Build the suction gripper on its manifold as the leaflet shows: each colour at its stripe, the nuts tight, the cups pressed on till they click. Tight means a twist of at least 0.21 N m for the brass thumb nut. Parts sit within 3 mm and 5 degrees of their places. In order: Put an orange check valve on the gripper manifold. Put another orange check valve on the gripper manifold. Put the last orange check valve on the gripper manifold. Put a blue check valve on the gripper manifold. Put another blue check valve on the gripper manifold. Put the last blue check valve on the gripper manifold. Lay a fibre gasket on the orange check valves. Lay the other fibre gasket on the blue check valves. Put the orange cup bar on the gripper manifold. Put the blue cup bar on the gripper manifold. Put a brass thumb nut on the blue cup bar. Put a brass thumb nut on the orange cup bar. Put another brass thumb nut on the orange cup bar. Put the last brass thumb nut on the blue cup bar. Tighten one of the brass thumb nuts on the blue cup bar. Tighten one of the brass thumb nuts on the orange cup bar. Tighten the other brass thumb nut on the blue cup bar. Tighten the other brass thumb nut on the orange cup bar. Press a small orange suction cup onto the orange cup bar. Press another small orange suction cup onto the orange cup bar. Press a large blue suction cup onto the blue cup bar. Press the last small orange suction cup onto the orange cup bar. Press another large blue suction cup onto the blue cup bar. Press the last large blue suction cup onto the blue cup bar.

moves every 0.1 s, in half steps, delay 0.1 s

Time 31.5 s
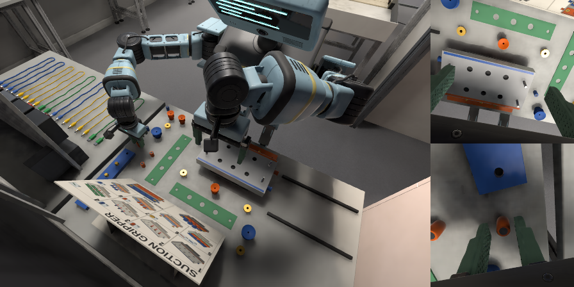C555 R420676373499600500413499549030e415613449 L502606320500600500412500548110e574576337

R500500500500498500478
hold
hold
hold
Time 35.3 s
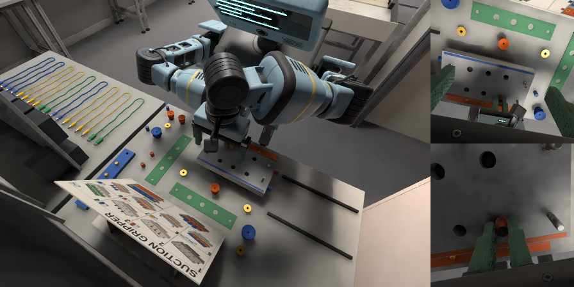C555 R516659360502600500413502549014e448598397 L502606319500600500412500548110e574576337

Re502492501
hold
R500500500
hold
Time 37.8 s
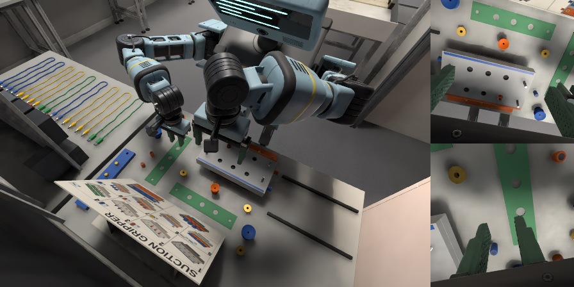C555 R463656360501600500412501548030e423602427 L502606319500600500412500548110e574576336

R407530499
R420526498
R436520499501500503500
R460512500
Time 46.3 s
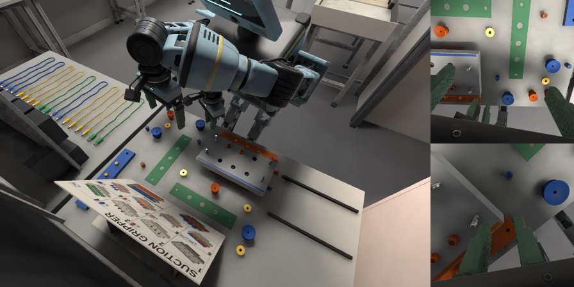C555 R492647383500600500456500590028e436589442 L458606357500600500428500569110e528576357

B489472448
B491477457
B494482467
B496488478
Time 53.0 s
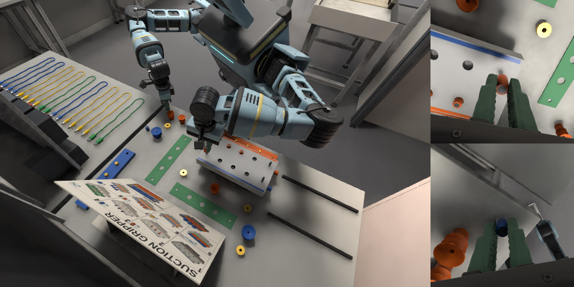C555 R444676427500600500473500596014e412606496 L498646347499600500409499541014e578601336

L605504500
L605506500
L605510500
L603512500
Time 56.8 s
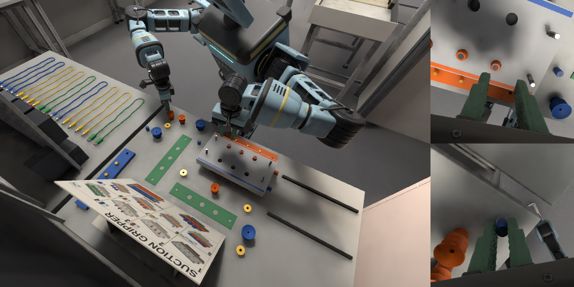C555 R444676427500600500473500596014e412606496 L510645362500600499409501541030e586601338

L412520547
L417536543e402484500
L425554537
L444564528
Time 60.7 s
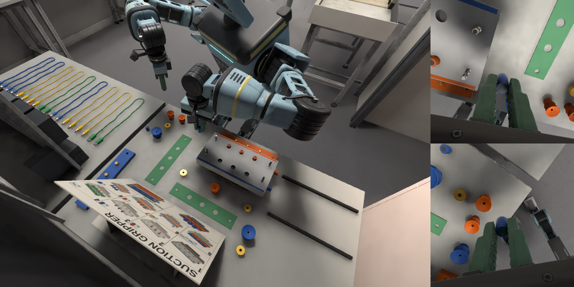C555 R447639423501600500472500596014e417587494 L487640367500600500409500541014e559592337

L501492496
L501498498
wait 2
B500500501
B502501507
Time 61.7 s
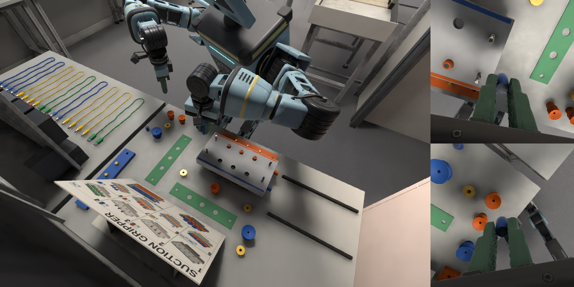C555 R449639416500600500468500595014e416587486 L493639362500600500407500536014e566592337

B514509563
B515510569
B515511573
B515511574
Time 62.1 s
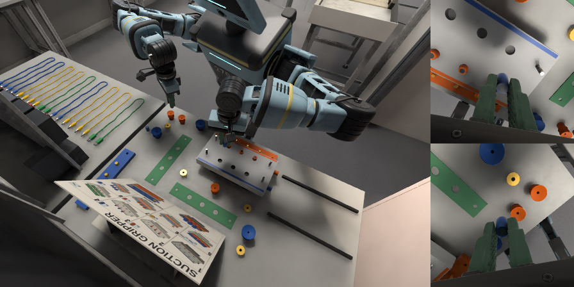C555 R460639393500600500451500587014e415587455 L513639348500600500402500518014e590592337

B515511574
B515510571
B514509565
B512508557
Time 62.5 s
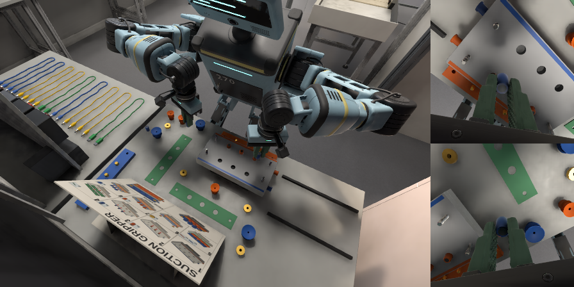C555 R481639366500600500430500572014e423587412 L544639335500600500400500493014e624592345

B510507547
B508506536
B505504524
B502501511
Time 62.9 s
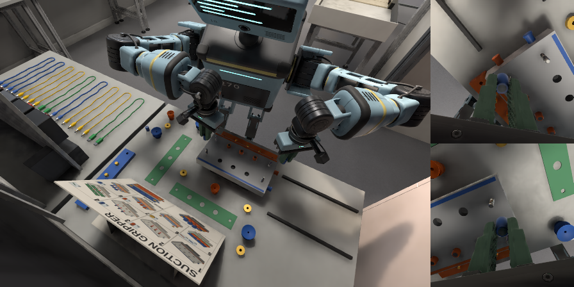C555 R494639355500600500422500563014e429587396 L561639332500600500402500481014e636592351

hold
hold
hold
hold
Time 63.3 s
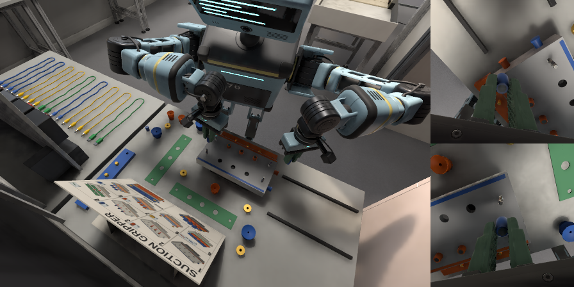C555 R496639354500600500421500561014e430587394 L563639333500600500402500479014e637592352

R511508490
R523518479
R535530468
R544540462
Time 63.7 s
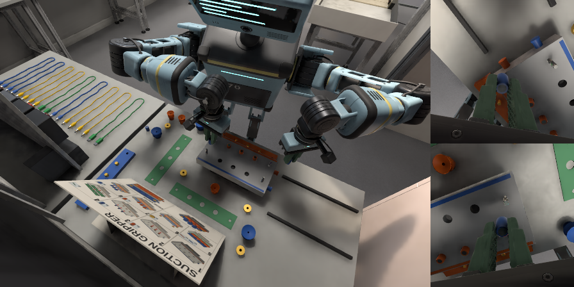C555 R500642351500600500421500561014e435589390 L563639332500600500402500479014e638592352

R538544467
R527542477
R513530487
R505520496
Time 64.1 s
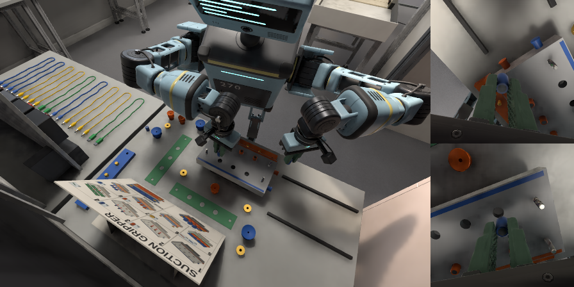C555 R507651344500600500421500561014e442594385 L563639332500600500402500479014e638592352

R500510500
hold
R500500500
hold
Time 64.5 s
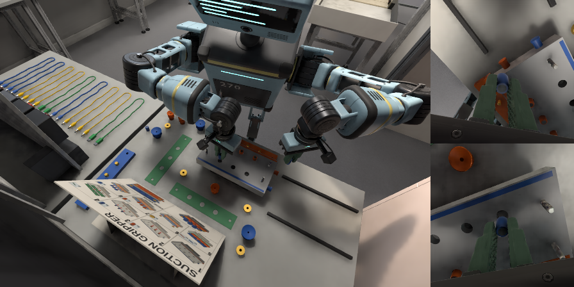C555 R507653344500600500421500561014e442595385 L563639332500600500402500479014e638592352

R500502500
R500510500
R498520499503500499500e497504501
R498524499
R500522500
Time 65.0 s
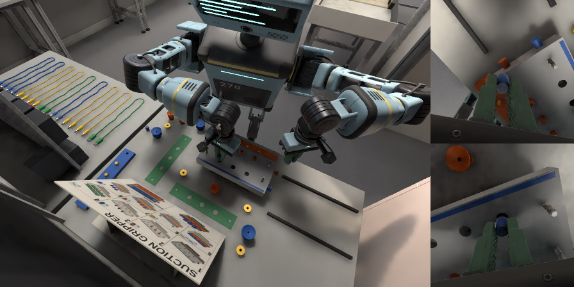C555 R507656344500600501421500561014e442595385 L563639332500600500402500479014e638592352

R500522500
R500518500
R500512500
R500508500
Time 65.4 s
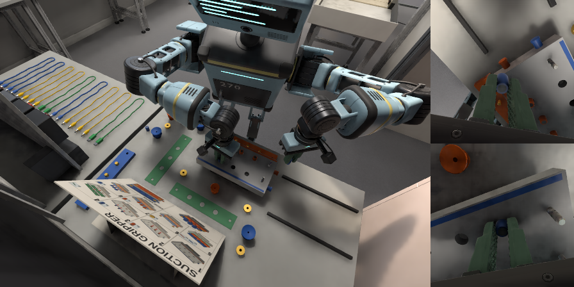C555 R507660344500600501421500561014e442598384 L563639332500600500402500479014e638592352

hold
hold
R500502500500500500515
R500502500500500500514
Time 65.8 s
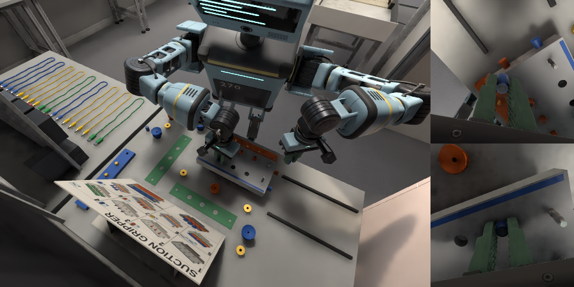C555 R507660344500600501421500561015e442598384 L563639332500600500402500479014e638592352

hold
hold
R500496500 L497502501
R499478502 L481508500500506500500
R496458502 L463516498500512500500
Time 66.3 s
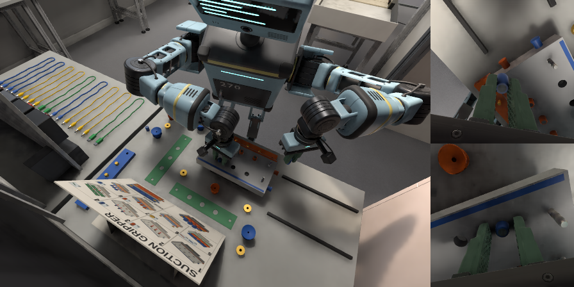C555 R507661344500600501421500561028e442598384 L563639332500600500402500479014e637592352

R483438511 L441524495500518500500
R465430520500500500505 L422532495500524500500
R441458535e443474539 L412538495500528500500e420504465
R419496547500500500497e421492551 L411540494499528502500e417506470
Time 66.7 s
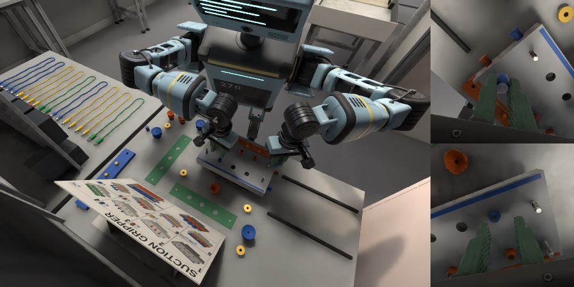C555 R502647347500600500421500561033e434591390 L548645331501600500400501495014e622593344

R409516555e415510557 L422534495499524502500
R410522558e416518562 L440526497500518500500
R411522556e422516568 L461516498500512500500
R411522556e425520575 L477512499499508502500
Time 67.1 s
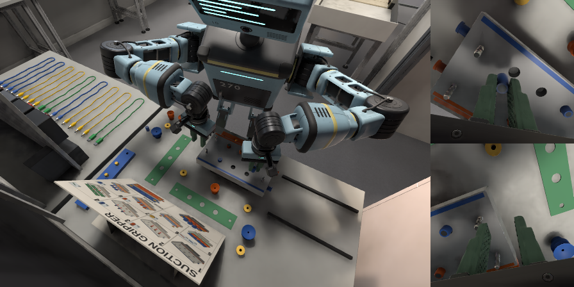C555 R482650360500600500421500561030e416594404 L533652331501600500401501512014e609594340

R412522555e431522579 L489506498
R412522555e437522585
R409522555e440524595 L500498500
R409522555e447528599
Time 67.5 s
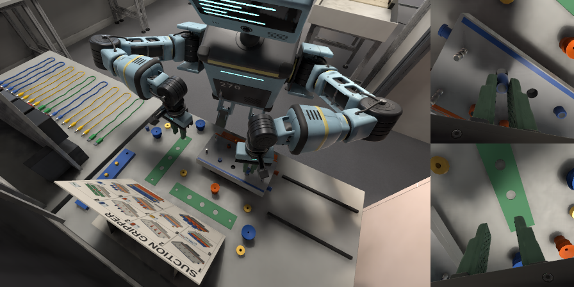C555 R465655370500600500421500561030e404598418 L531653330500600500401500514014e608595340

R412522555e455530602
R412522555e465528604
R412522555e472528608
R414520551500500500500
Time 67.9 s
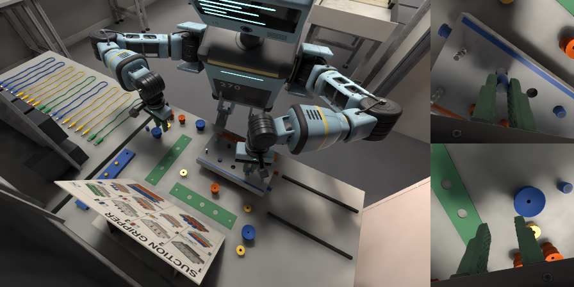C555 R445660383500600500421500561030e394604441 L531653330500600500401500514014e608595340

R426518544
R441514535
R461510523
R478506512
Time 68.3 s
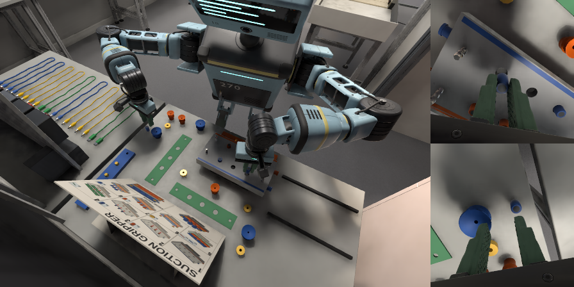C555 R428664393500600500421500561030e392610461 L531653331500600499401500514014e608595340

R490502505
hold
R500500500
hold
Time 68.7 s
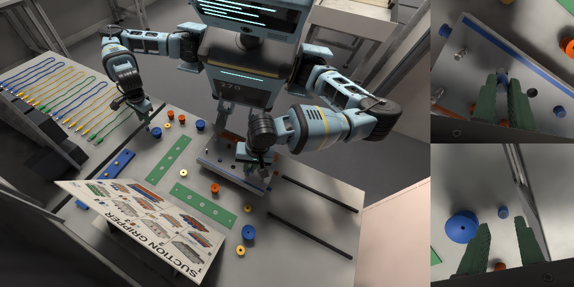C555 R425664395500600500421500562030e392611464 L531653330500600500401500514014e608595340

L500502500
L501510503503500499500
R500502500 L501518503
R500518500 L500524500
R499534502 L500524500
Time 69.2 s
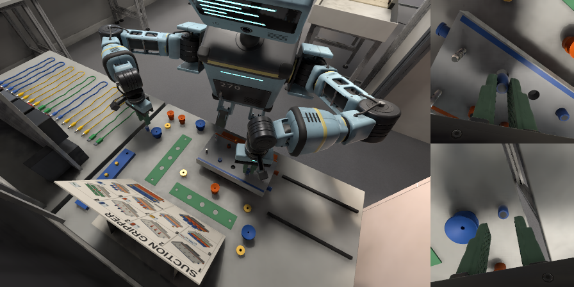C555 R425665395500600500421500562030e392611464 L531656331500600501401500514014e608596339

R497544501 L500522500
R497544501 L500518500
R500532500 L500512500
R500518500 L500508500
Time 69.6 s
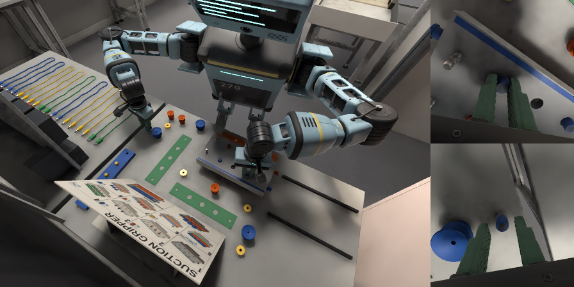C555 R425675395499600500421500562030e392614464 L531661331500600501401500514014e607599339

R500508500
hold
hold
R500500500500498500477
hold
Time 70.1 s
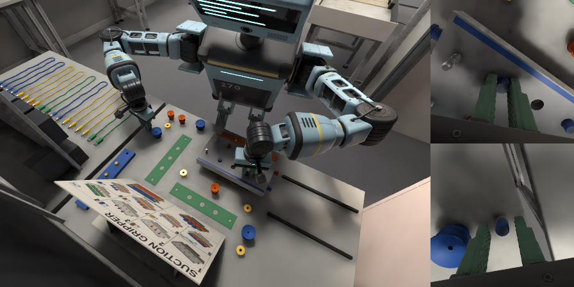C555 R425676395499600500421500562030e392614464 L531661331500600500401500514014e607599339

hold
hold
hold
hold
L500504500500500500514
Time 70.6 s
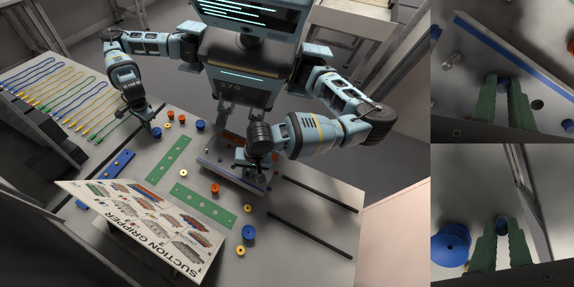C555 R425676395499600500421500561014e392614464 L531661331500600500401500514014e607599339

hold
hold
L500500500
L500490500
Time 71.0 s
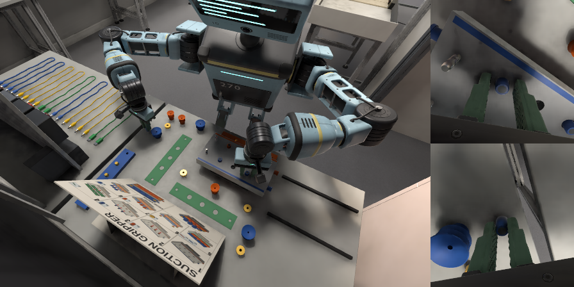C555 R425676395499600500421500561014e392614464 L531661331500600500401500514028e607599339

L498470499
L490458493500494500500
L479460489500482500500
L469474485500472500529e468480501
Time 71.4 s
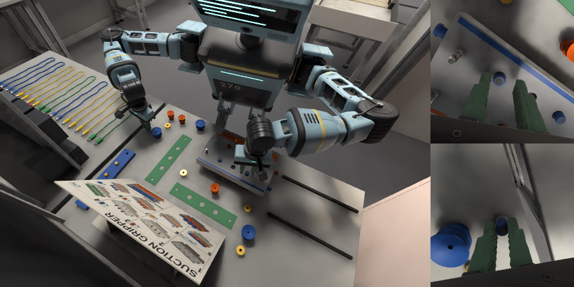C555 R425676395499600500421499561014e392614464 L529655330500600500401500510028e607597339

L462492478500466500500e460484500
L459508475500464500500e454500497
L459516475500464500500e454506497
L458518477500464500500e453506498
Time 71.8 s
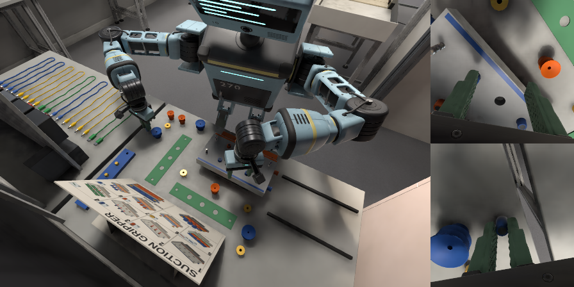C555 R424676395499600500421499561014e392614464 L521654325500600501401500485057e598595339

L458516477498464499500e455510499
L458516477498464499500e454510501
L457516474499464502500
L459518475500464500500
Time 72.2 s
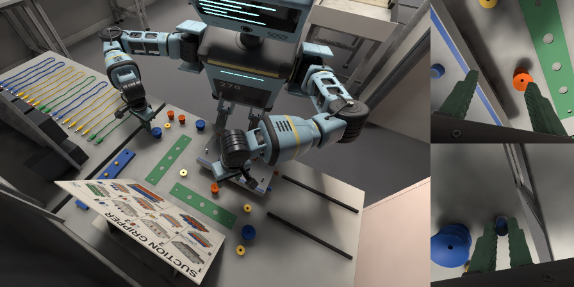C555 R425676395499600500421499561014e392614464 L510658319500600501411500455057e585597339

L459518475500464500500
L458518477497464501500
L458518477497464501500
L459516475500466500500
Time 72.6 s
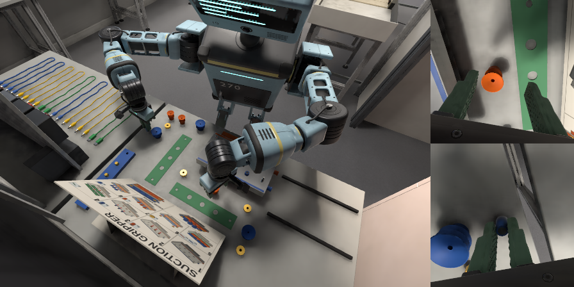C555 R425676395499600500421499561014e392614464 L501662314500600500427500432057e573601341

L459518475500466500500
L461516479498468499500
L468512484498474499500
L477508487499480502500
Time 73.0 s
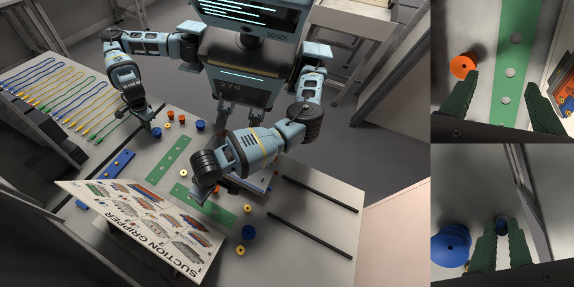C555 R425676395499600500421499561014e392614464 L493665310500600500443501418057e564604343

L487506491499488502500
L493504496500494500500
hold
L498500499
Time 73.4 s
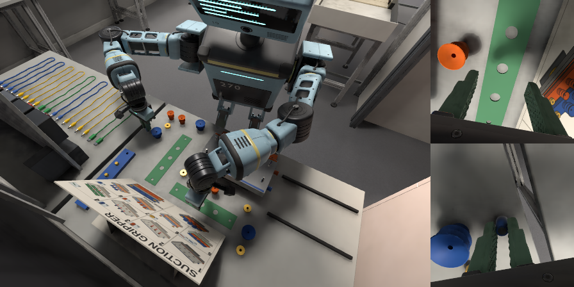C555 R425676395499600500421500561014e392614464 L491666308500600501450501413057e558606346

hold
hold
L499522502
L499546502
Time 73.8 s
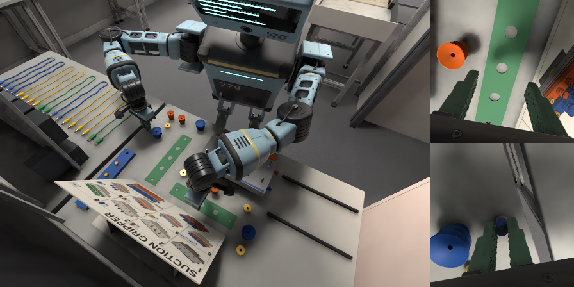C555 R425676395499600500421500561014e392614464 L491666308500600500450500413057e558606346

L499558502
L498556499
L500542500
L499524502
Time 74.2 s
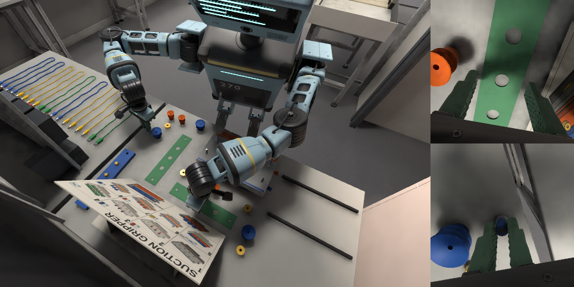C555 R425676395499600500421500561014e392614464 L490679309500600501450501413057e557614346

L500510500
L500504500
L500504500500502500500
L500504500500502500485
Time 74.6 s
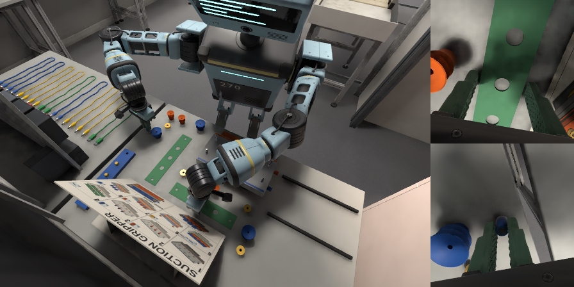C555 R425676395499600500421500561014e392614464 L490680309500600500450500413057e557614346

hold
hold
hold
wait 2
R501480498 L502484501
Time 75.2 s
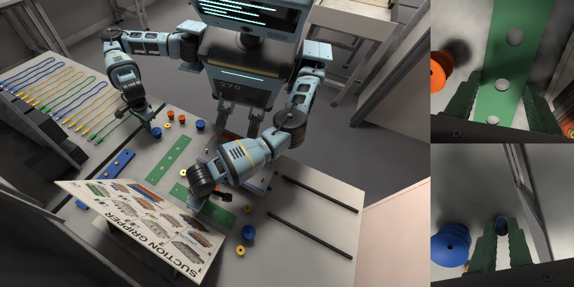C555 R425676395499600500421500561014e392614464 L490680308500600500449499414051e557614345

R507458497 L503460502
R525440495500504500500 L508432503
R548432488500506500500 L512416508
R571440482500506500500 L523408513
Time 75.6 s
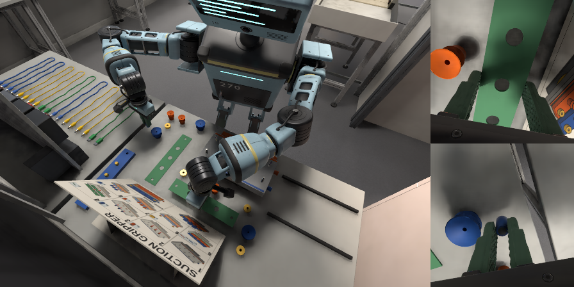C555 R428666394500600499422500562014e392612463 L491669309500600500449500414051e559609345

R588456479501508498500e509460420 L536408519e550434490
R596470477501508498500e514458409 L550418526
R600480475500508500500e522462400 L564428534
R601488473500508500500e530468395 L574444541
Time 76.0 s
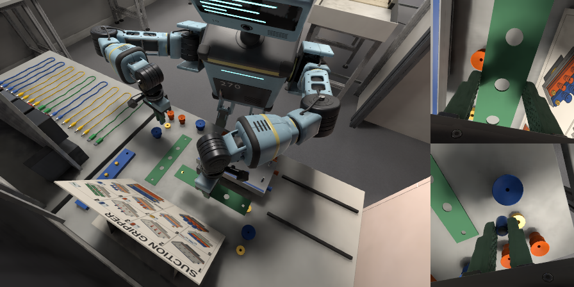C555 R451656388500600500426500567014e395602440 L502649315500600499449499414051e575593342

R602488469500510500500e542466391 L580454545
R600490465500510500500e554466392 L585464546
R597492458500508500500e560470398 L588478548
R594488451498508499500 L590486549
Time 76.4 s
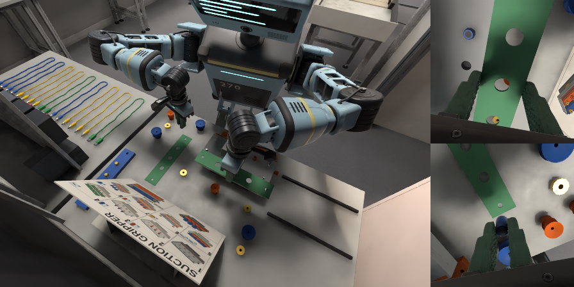C555 R473654380499600501431499572014e406595416 L521641325500600499449499414051e597587341

R591490445498508499500 L590492549
R585492439498508499500 L591496550e592490520
R582490434498510499500 L590498552
R574490434498510499500e574488441 L589500551
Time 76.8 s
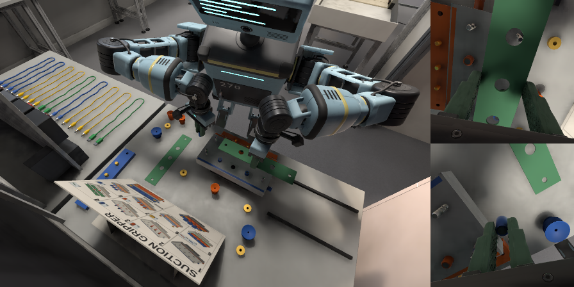C555 R492652366500600500436500577014e423592398 L540639336500600500449499414051e618585345

R567492434498508499500e573488450 L590500549
R555494441498508499500 L591498550
R548494445500508500500 L588498548
R554496435499508502500 L574500541
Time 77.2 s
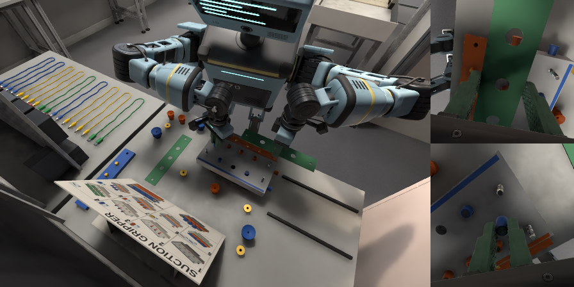C555 R505650353500600501441499581014e437591388 L560639346499600500449500414051e637588353

R563498426497508501500 L557500533
R558506433498508499500 L539500521
R544510447498506499500 L523500513
R525514469 L510500507
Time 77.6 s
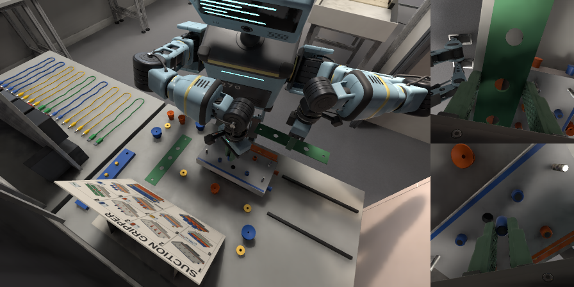C555 R518651339500600501446499584014e453593381 L570639352500600500449500414051e646591359

R511514483497502501500
R503508492
hold
hold
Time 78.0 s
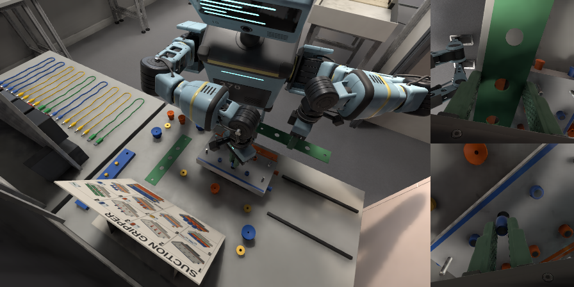C555 R519653337500600500447500585014e455595380 L570639352500600500449500414051e647591359

R501510503502500497500e497500501
R502520504
R501524503
R500524500501500498500 L500498500
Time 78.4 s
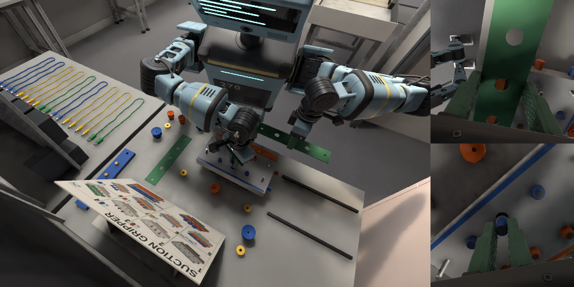C555 R520656338501600501447500585014e455596380 L570639352500600500449500414051e647591359

R500522500
R500518500
R500512500
R500508500
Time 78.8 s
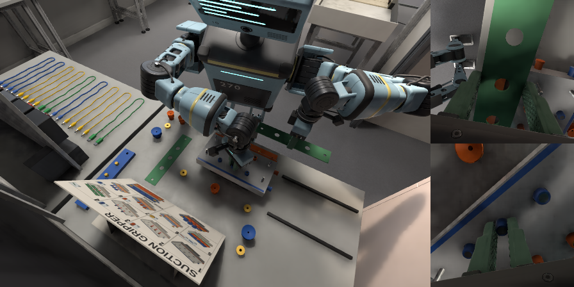C555 R519660338502600501447500585014e455598379 L570639352500600500449500414051e647591359

hold
hold
R500504500500500500515
R500504500500500500514
hold
